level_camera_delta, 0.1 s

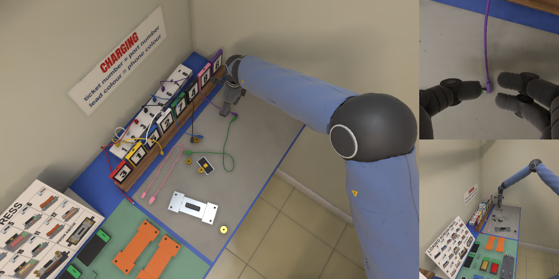R 92 998 528, -1 100 0, 44 0 90, 17, tips 0 -21 159, 15 19 160, -15 19 160. Base. Camera 1880, 1 94 35, 100 -1 0

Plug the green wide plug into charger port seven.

R499503500500499500501t500499500i500501500m500500500 B500500500
